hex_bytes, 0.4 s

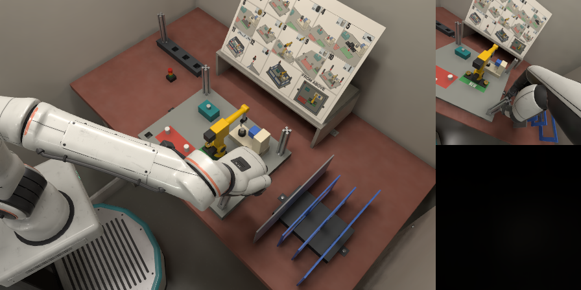R 35 801 383, -8 100 4, 75 4 66, 4, tips 22 48 176, 23 83 178, 10 64 89, -14 61 79, -31 59 72. Base. Camera 956, 0 85 53, 100 0 0

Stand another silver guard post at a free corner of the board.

88C77088F7257107F7FF2800800800800800800800800800800800800800800800800800800
